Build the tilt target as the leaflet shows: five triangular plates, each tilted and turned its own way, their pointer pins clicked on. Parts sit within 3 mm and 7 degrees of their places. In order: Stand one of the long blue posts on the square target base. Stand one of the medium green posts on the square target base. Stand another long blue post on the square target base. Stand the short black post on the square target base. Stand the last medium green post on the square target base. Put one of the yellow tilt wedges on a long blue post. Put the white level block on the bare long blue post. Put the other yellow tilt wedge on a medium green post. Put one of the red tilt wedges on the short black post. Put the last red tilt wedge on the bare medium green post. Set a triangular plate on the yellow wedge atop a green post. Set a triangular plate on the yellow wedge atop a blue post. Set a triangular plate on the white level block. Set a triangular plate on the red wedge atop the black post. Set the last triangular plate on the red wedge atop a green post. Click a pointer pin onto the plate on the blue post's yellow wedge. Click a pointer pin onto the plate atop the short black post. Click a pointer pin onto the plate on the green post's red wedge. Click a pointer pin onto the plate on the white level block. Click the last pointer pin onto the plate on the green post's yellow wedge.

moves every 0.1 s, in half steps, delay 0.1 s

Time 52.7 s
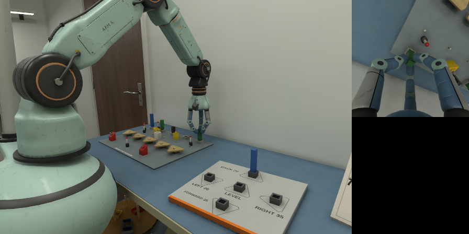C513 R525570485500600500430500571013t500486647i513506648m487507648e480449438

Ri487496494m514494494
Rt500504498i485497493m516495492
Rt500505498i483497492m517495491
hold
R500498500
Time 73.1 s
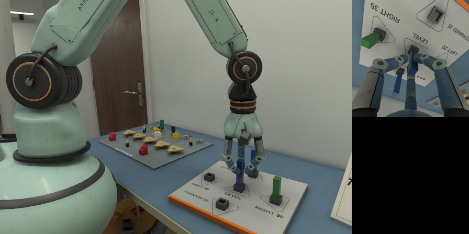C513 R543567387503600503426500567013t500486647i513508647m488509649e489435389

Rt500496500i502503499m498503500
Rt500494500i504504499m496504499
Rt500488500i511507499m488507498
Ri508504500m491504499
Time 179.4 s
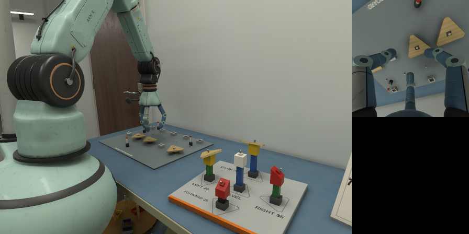C513 R471566490497600496515504599062t500461647i534519647m466519647e454436441

R428518564506456497500
R445522550504474499500
R468528530503488500500
R487526513501496501500
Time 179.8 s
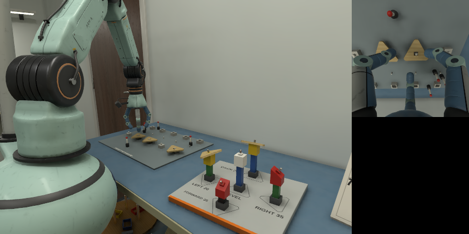C513 R456570504500600499480501598062t500461647i534519647m466519647e446441450

R496514504
hold
hold
hold
R506510503
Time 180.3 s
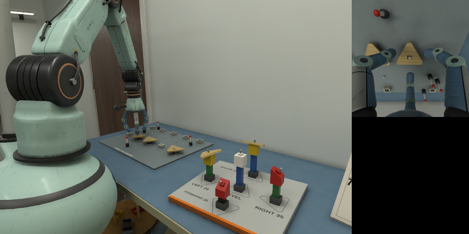C513 R454573506500600500478500597062t500461647i534519647m466519647e446443452

R508522503
R506530503
R500530500
R499518499
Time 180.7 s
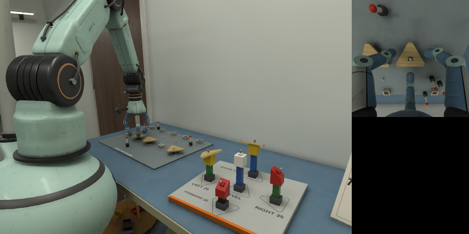C513 R456577507500600500478500598062t500461647i534519647m466519647e447446454

hold
R500500500
hold
Rt500510500i491495500m509495500
Rt500513500i489494500m511494500
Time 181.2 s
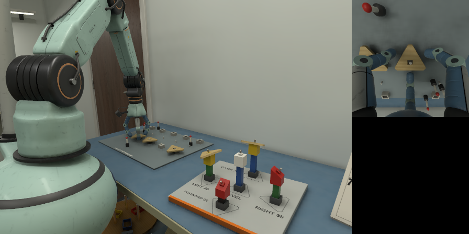C513 R456580506500600500478500598062t500461647i534519647m466519647e447447455

hold
hold
Rt500503499i497498499m504498499
Rt500504499i495497499m506497499
Rt500505498i493496498m508496499
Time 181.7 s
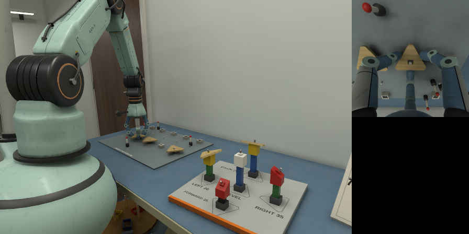C513 R456580506500600500478500598041t500472647i525514647m475515647e447447455

Rt500506498i492495497m509495498
Rt500507497i490494496m511494497
Ri489494496m512493496
hold
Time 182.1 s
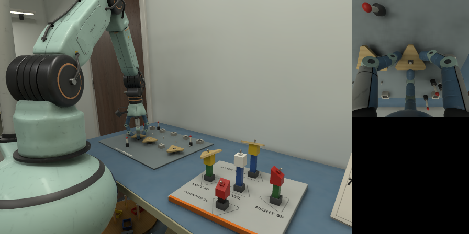C513 R456580506500600500478500598039t500473647i524514647m476514648e447447455

hold
R500488500
R501472499
R507456490500502500500
R517448474500508500500
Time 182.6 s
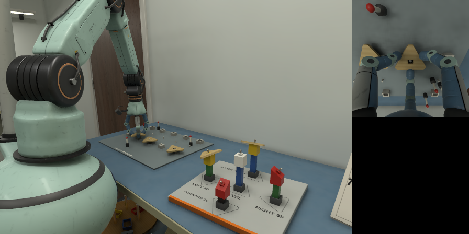C513 R456577506500600500478500598039t500472646i524514647m476514648e447445454

R537450449500524500500
R558460428500542500500
R565472415499558501500
R565480412499568501500
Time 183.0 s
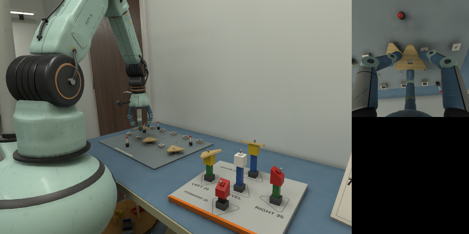C513 R463567496500600501495499600039t500472646i524514647m476514648e449436443

R566484413499572499500
R567484415497574500500
R566482413497572500500
R565482412497572500500
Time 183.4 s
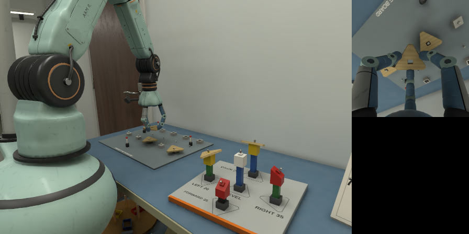C513 R477563477499600501547500588039t500472646i524514647m476514648e455430431

R565482412499572499500
R565482412499572499500
R565482409497574500500
R566484408499574501500
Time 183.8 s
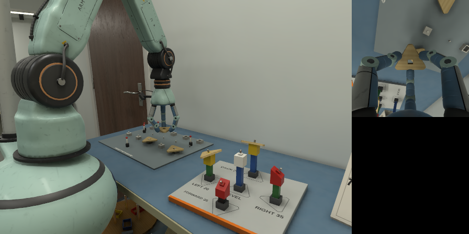C513 R491559458499600501586500551039t500472646i524514647m476514648e459425419

R567484409497572500500
R566482408497572500500
R563482411497572500500
R565484412497574500500
